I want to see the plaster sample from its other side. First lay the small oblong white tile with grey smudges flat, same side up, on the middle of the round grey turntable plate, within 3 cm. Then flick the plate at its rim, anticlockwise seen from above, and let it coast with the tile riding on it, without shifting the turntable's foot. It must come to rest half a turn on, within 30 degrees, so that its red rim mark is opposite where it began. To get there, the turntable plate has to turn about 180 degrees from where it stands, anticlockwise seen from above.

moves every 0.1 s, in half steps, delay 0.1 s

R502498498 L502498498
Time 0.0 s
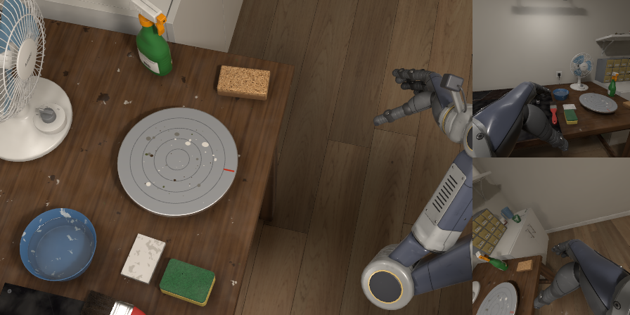C564 R559797421421557523541519589096t515488623i521606624m504606625r487607622l472604602e558823347 L517802309473569567591541494096t515512623i521394624m504394625r487393622l472396602e582850261

Rm500498500
Ri498500500m500481499r500489501l500498501
Ri496500500m500456485r500458494l502476507
Ri495500500m502444462r502436467l506446496
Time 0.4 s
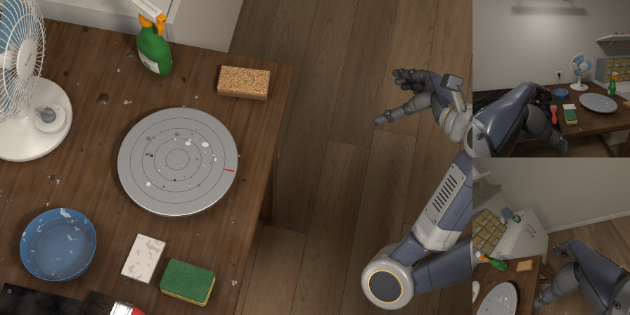C564 R559797421422557523541519589093t515488623i519606624m504586623r487592623l472599605e558823347 L517801309473569567591541494096t515512623i521394624m504394625r487393622l472396602e582850261

Rm502457456r503448447l507438468
Ri498500500m502481467r502476454l504461454
Rr501496475l502487462
Rm500499494r500500493l500501484
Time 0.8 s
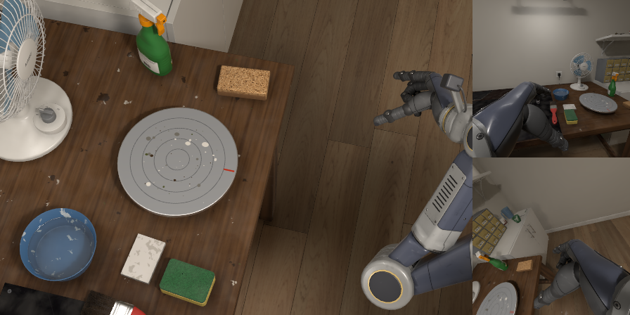C564 R559797421422557523541519589072t515488623i516605624m506544579r490540570l478539566e558823347 L517801309473569567591541494096t515512623i521394624m504394625r487393622l472396602e582850261

Rm500500496l501500495
R502504498r500500498 L502506498e500506498
R502518498l500500498e502520498 L502518498e500518498
R502532500e502536498 L502532500e502532500
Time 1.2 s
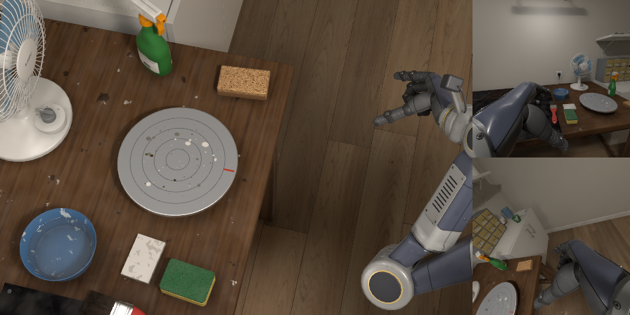C564 R559799421422557523541519589072t515488623i516605624m506544575r490540567l479539561e559825347 L517803309473569567591541494096t515512623i521394624m504394625r487393622l472396602e582851261

R500544500l500500499e507548495 L502546500e509542493
R500552498e509554491 L500552498e512546487
R502546498e505548495 L502546498e505544493
R504540499e500542500 L502540498e500542500
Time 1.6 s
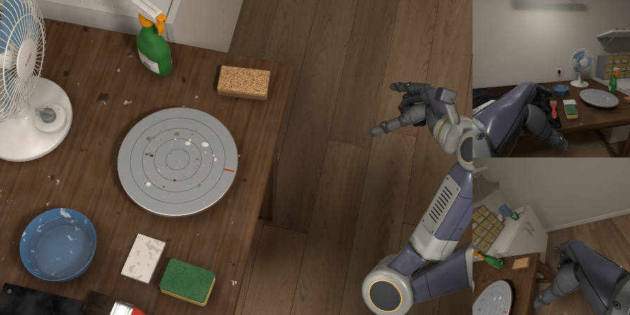C564 R559809421421557523541519589072t515488623i516605624m506544575r490540566l478539560e560835346 L517814309473569567591541494096t515512623i521394624m504394625r487393622l472396602e584861259

R502538498e500540500 L502538498e498540502
R502538498e500540500 L502538500e498540502
R502530500e493532505 L502530500e490538511
R502516500e489516509 L502516498e483526518
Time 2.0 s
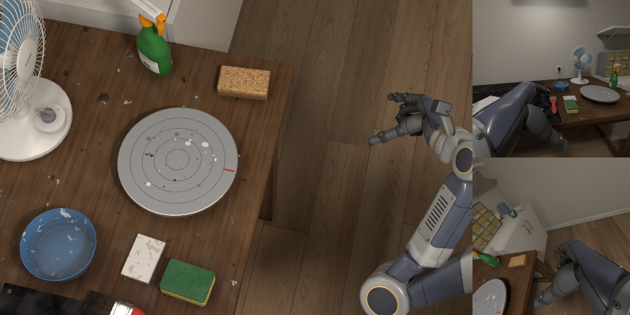C564 R559817421422557523541519589072t515488623i516605624m506544575r490540566l478539560e559843347 L517822309473569567591541494096t515512623i521394624m504394625r487393622l472396602e583869260

hold
hold
hold
hold
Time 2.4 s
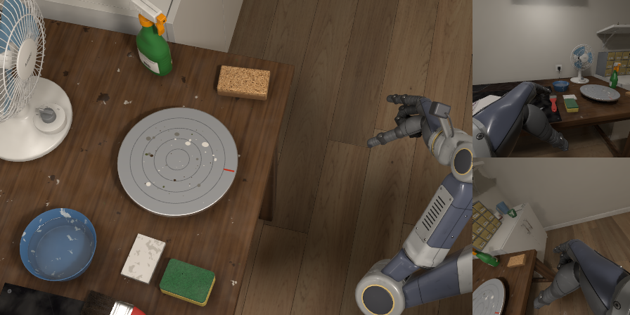C564 R559818422422557523541519589072t515488623i516605624m506544575r490540566l478539560e558844347 L517823309473569567591541494096t515512623i521394624m504394625r487393622l472396602e582871261

R477506491503490496500t500501500
R452512481507480493500 L500500500
R437516475509472491500t500507502i500493502m500500499r500500499
R429516474510470489500t500502501i500497501r500501500
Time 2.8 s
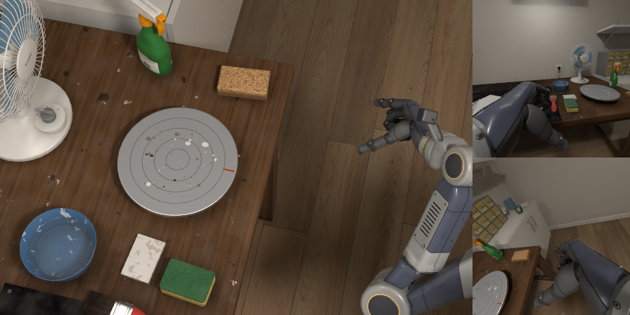C564 R550820418422560516529514595069t515490623i516604624m506544575r490540566l478539560e562848343 L517823309473569567591541494096t515512623i521394624m504394625r487393622l472396602e582871261

R425518474510468489500
R423518474510466489500i499501500
R425518474510468489500
R425518472510468489500t500501500i500498500
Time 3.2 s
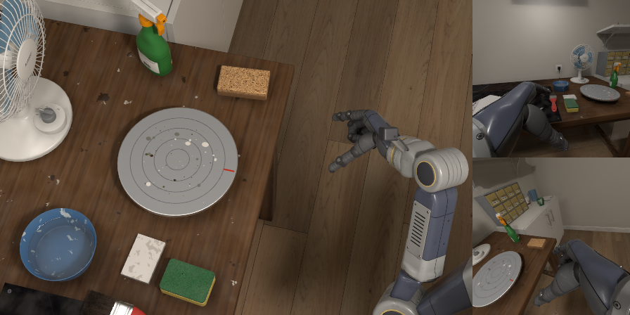C564 R533825412426567501506505600067t515491624i515602625m506544574r490541566l478539560e567852339 L517823309473569567591541494096t515512623i521394624m504394625r487393622l472396602e582871261

R423518472510468489500t500507502i500493502r500500499l501500499
R423518474510468489500t500502500i500499500r500499500l501500500
R425518474510468489500t500509502i500495501m500500499r500500499l500500499
R425516474510468489500t500500499i500503499m500500501r500500501l500500501
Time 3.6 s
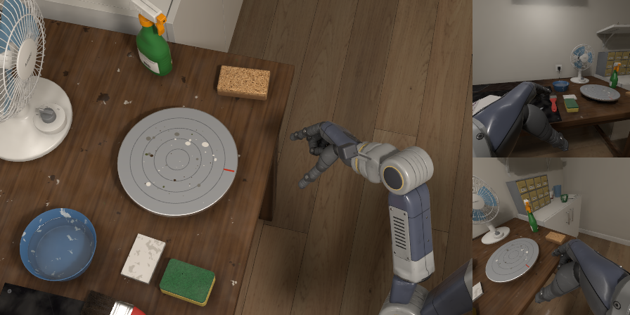C564 R516829406433573489482499598058t515496625i515594627m506544574r490540566l479539559e568853339 L517823309473569567591541494096t515512623i521394624m504394625r487393622l472396602e582871261

R423516472509468491500t500509502i500495501m500500499r500500499l500500499
R423518472509468491500t500498499i500507498m500500501r500500501l500500501
R423518472512468489500t500504501i500501500r500500499l501500500
R423516474512468489500t500515501i500490501m500500497r500500498l500501498
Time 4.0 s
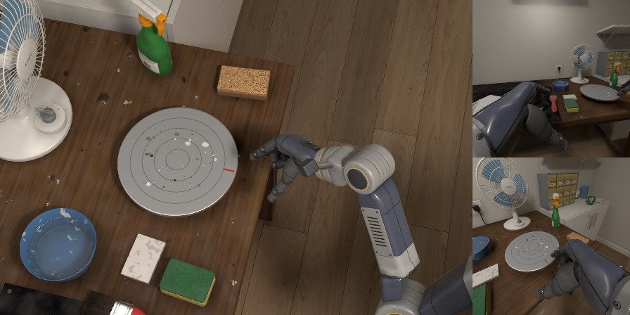C564 R499834400444580479458494591054t515499626i515593627m506544574r490540566l479539559e566851341 L517823309473569567591541494096t515512623i521394624m504394625r487393622l472396602e582871261

R423516474510468489500t500498499i500504498m500500501r500500501l501500500
R423516472510468489500t500496498m500500501r500500501l500500501e475474509
R423518472509468491500t500490498i500509498
R423518472509468491500t500506500i500494501m500500499r500500499l500500499
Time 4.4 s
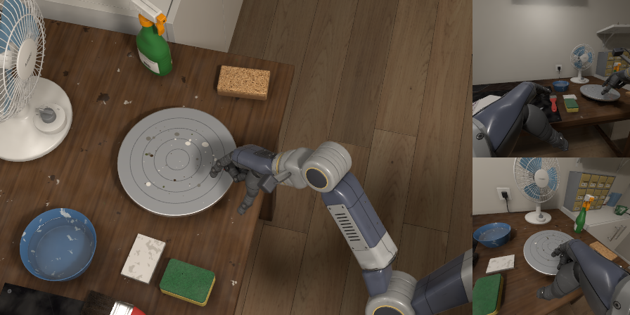C564 R482838393457586472437493577055t515500625i515596626m506544574r490540566l479539560e561846343 L517823309473569567591541494096t515512623i521394624m504394625r487393622l472396602e582871261

R423516474510468489500t500500499i500498500m501500500r499500500l501500500
R421516471512468489500t500509501i500491501m500500498r500500499l500500499
R421516471509470491500t500497499i500504498m500500501r500500501l500500501
R421516471509470491500t500506500i500498500m499500500r501500500l500500499
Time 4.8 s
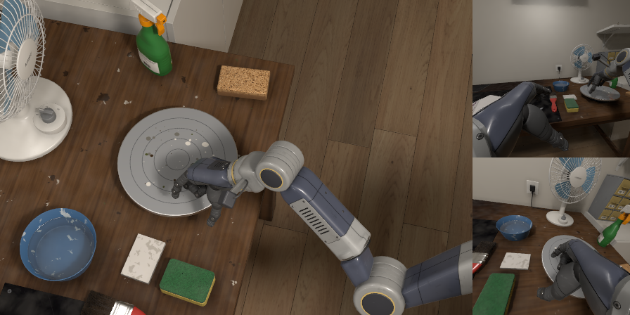C564 R465843387472591470419495559046t515505625i515589627m506544573r490540565l479539559e554838348 L517823309473569567591541494096t515512623i521394624m504394625r487393622l472396602e582871261

R423518472510468489500t500514499i500489500m500500498r500500498l500500498
R429522472509468491500t500501500i500498500m500500501r499500500l501500500
R441528474509474493500t500494500i500503499m500500501r500500501l500500501
R453534476509480495500m500500502
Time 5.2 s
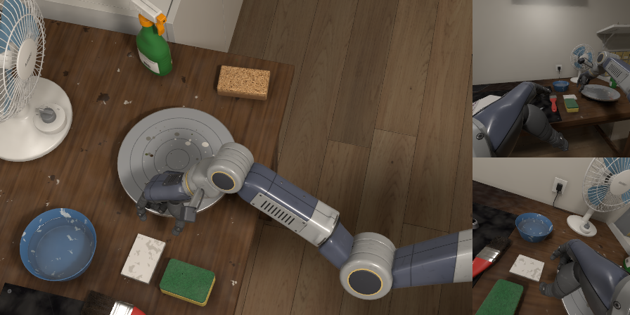C564 R450849381487595471408499538042t515508625i515587626m506544574r490540565l479539559e548825356 L517823309473569567591541494096t515512623i521394624m504394625r487393622l472396602e582871261

R469540478504490499500
R480544481
R490544485
R496538487
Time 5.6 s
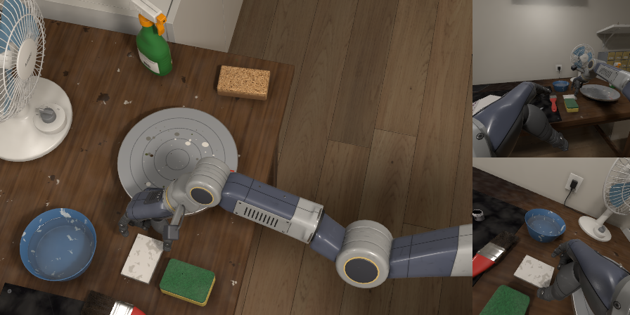C564 R445858377489596472406499534050t515503625i515591625m506544574r490540566l478539559e547823357 L517823309473569567591541494096t515512623i521394624m504394625r487393622l472396602e582871261

R499522492500500500500
hold
hold
hold
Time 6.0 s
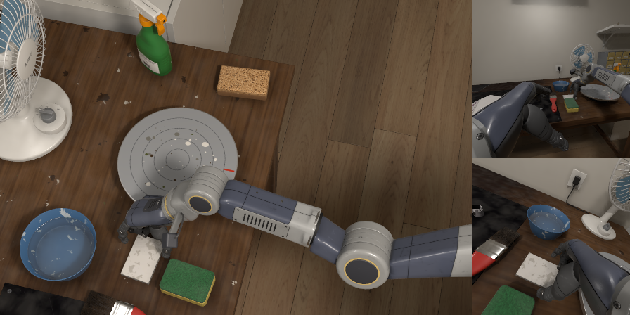C564 R444861377489596472406499534050t515502625i515591625m506544574r490540566l478539559e548823357 L517823309473569567591541494096t515512623i521394624m504394625r487393622l472396602e582871261

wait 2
R504498499
hold
R504496497
hold
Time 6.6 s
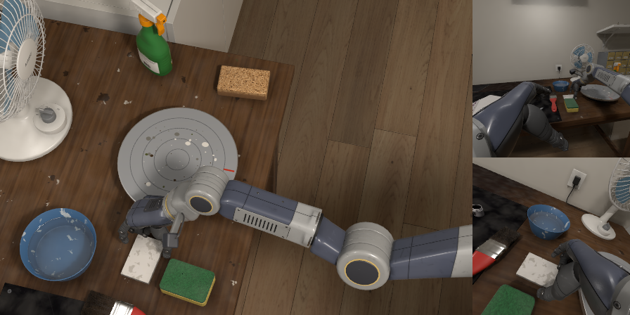C564 R444861376489596472406499534050t515502625i515591625m506544574r490540566l478539559e548824357 L517823309473569567591541494096t515512623i521394624m504394625r487393622l472396602e582871261

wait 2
R502500500
R502504498
R502506498
R503508496
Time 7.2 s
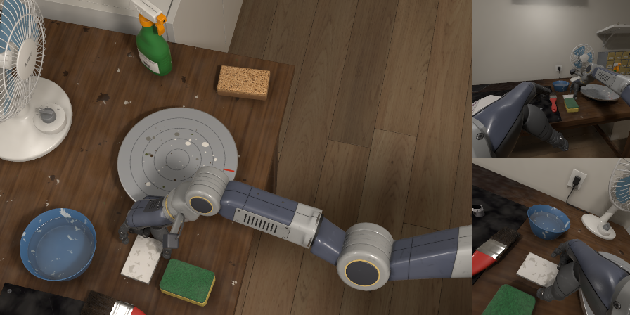C564 R444862376489596472406499534050t515502625i515591625m506544574r490540566l478539559e548824357 L517823309473569567591541494096t515512623i521394624m504394625r487393622l472396602e582871261

R503508496
R503508496
R503508496
R503508496
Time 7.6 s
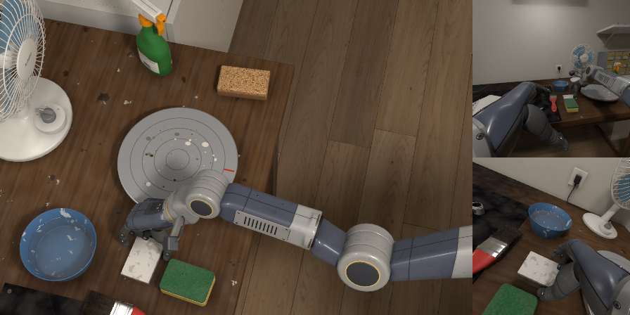C564 R444864376489596472406499534050t515502625i515591625m506544574r490540566l478539559e548825357 L517823309473569567591541494096t515512623i521394624m504394625r487393622l472396602e582871261

R503508496
R503506496
R502506498
R502508498
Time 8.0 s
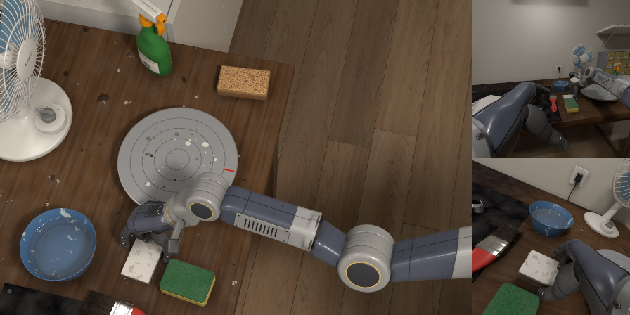C564 R444865375489595472406499534050t515502625i515591625m506544574r490540566l478539559e548825357 L517823309473569567591541494096t515512623i521394624m504394625r487393622l472396602e582871261

R502498500
R502498498
hold
hold
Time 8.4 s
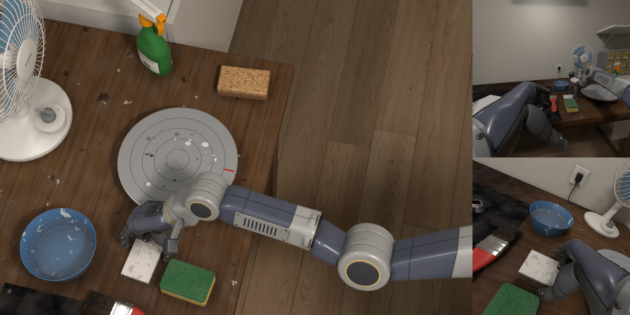C564 R444865375490596472406500534050t515502625i515591625m506544574r490540566l478539559e548825357 L517823309473569567591541494096t515512623i521394624m504394625r487393622l472396602e582871261

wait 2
Rt500499499i500499500
R502500498t500508500i500491500
R502502498t500511500i500488500
Rt500513500i500488500
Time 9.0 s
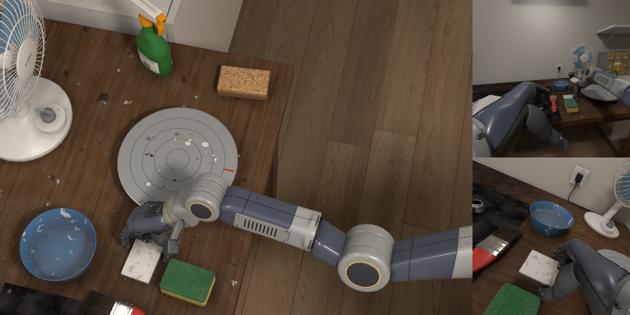C564 R444865375489595472406499534043t516506624i515584625m506544574r490540566l478539559e548825357 L517823309473569567591541494096t515512623i521394624m504394625r487393622l472396602e582871261

Rt500511500i500495500
Rt499500500i500499500
Rt500508500i501490499m500500498r500500498l500500499
Rt500518498i502480497m500500497r500500497l501500497
Rt501525497i503475495
Rt500526497m500500497r500500497
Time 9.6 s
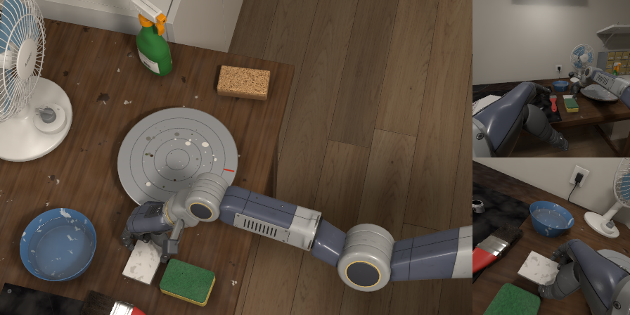C564 R444865375490596472406500534037t516509624i515578625m506544572r490540564l479539558e548825357 L517823309473569567591541494096t515512623i521394624m504394625r487393622l472396602e582871261

R502502500t501528496i502476495m500500497r500500497l501501498
R502498500t501527496m500500497l501500498
R502476500502500502500m500500497r500500497l500500498
R502448500t501527496m500500497l500500498
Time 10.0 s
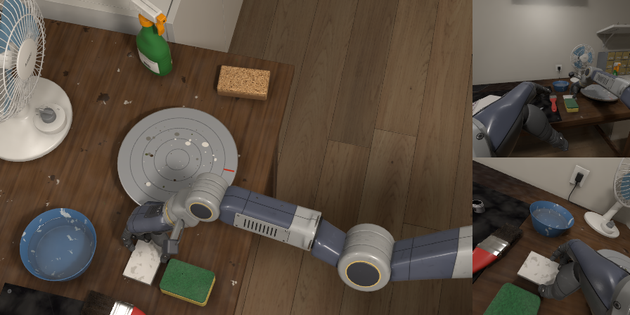C564 R444865375490596472406500534037t516509624i515578625m506544569r491540561l480540555e548825356 L517823309473569567591541494096t515512623i521394624m504394625r487393622l472396602e582871261

R504420503m500500497r499500497l500500498
R509408511
R519430541500512500500m500500497r500501498l500501498
R531464573500524500500
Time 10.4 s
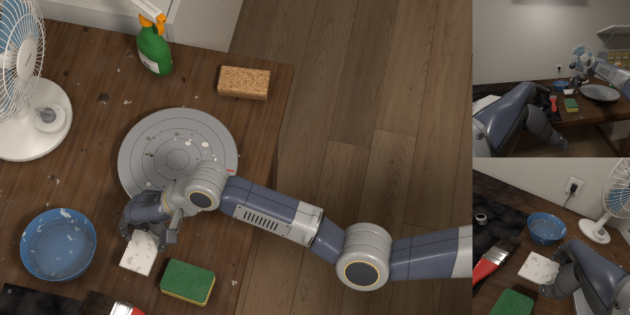C564 R445849377488596473406498535037t515510624i515578625m506544566r490540558l479539553e547821357 L517823309473569567591541494096t515512623i521394624m504394625r487393622l472396602e582871261

R536488592500530500500
R538494596500530500500m500501499r499501499l500501499
R538498596500530500500
R538498596500530500500
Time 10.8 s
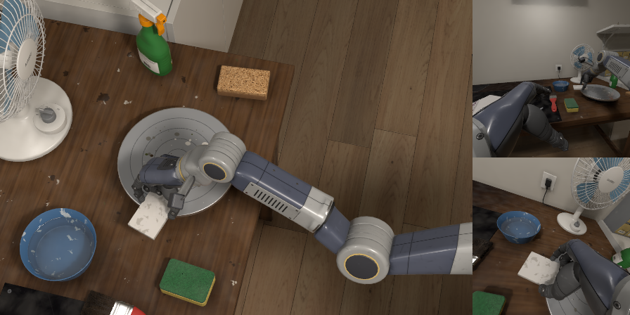C564 R452846397483596476416498555037t515510624i515578625m506544563r490541557l479541551e549825362 L517823309473569567591541494096t515512623i521394624m504394625r487393622l472396602e582871261

R538498596500530500500r500502499l500501500
R536498592500528500500
R532504577502524500500
R524514560502520500500
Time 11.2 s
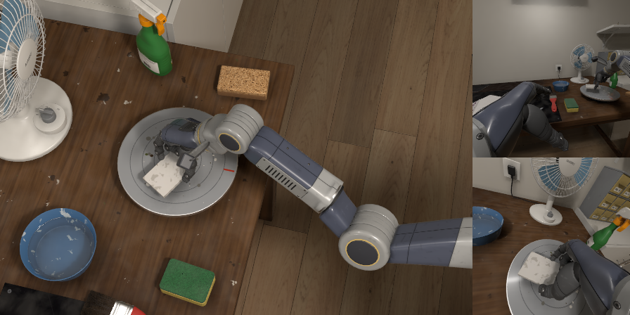C564 R460846418478595480430498572037t515510624i515578625m506545563r490543556l478542551e551826369 L517823309473569567591541494096t515512623i521394624m504394625r487393622l472396602e582871261

R514526532
R507532509
R502528498
R500518498
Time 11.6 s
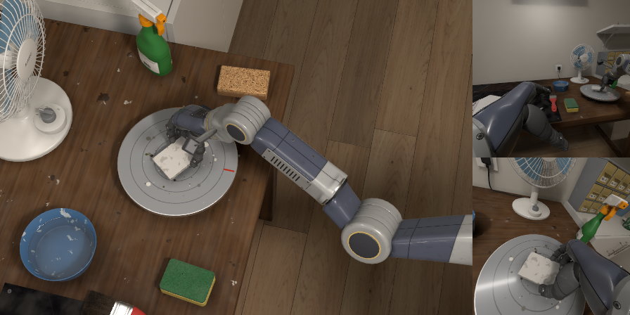C564 R462852424477596482435498576037t515510624i515578625m506545563r490543556l478542551e552829370 L517823309473569567591541494096t515512623i521394624m504394625r487393622l472396602e582871261

R502508498
hold
hold
Rt501520498i502481497
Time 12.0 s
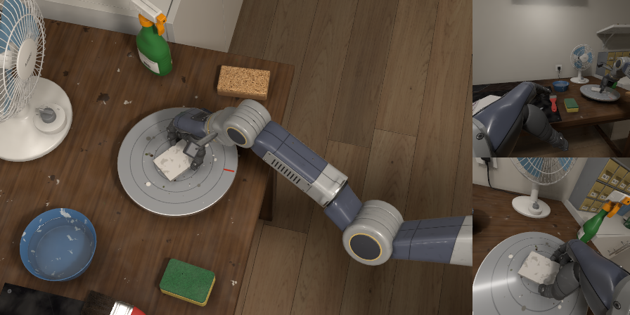C564 R462854424476596482435498576037t516510624i515578625m506545563r490543556l478542551e552829370 L517823309473569567591541494096t515512623i521394624m504394625r487393622l472396602e582871261

Rt500507500i500494500
R501500496t500499500i500501500
R501498496t500498500i500502500
R503498496500500500500t499496500i500502500
R503492496t499495500i500503500
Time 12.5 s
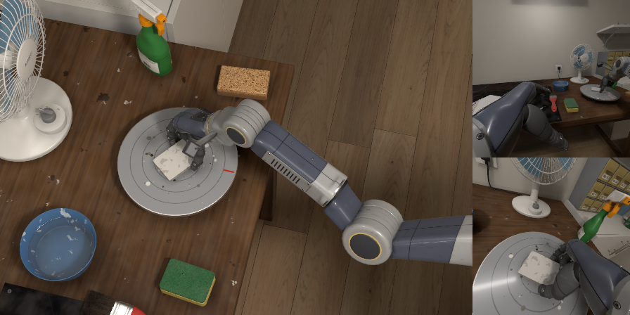C564 R462854424477596482435498576040t516508625i515582626m506545563r490543556l478542551e552829370 L517823309473569567591541494096t515512623i521394624m504394625r487393622l472396602e582871261

R505472495t499490500i500512500m500499505r500498503l501498503e493488493
R510452487t499494500i500510500m500498507r500497504l500499503
R524462459497504504500t500497500m500498508r500499505l500499504
R540482429495506505500m500500507r500499508l500498506
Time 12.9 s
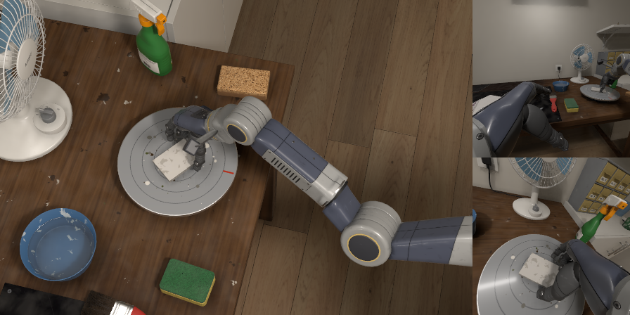C564 R464847422476595482436498576053t515500625i515592626m506543568r490541559l478541554e552829366 L517823309473569567591541494096t515512623i521394624m504394625r487393622l472396602e582871261

R550496412493506507500t500507500i500493500m500501504r500500505
R552500410493506507500t500501500i500500499m500501503r500499504l501499504
R552502410493504505500t500508500i500492500m500501500r500500501l501500501
R550502412491504505500t500498500i500504500m500500501r500500501
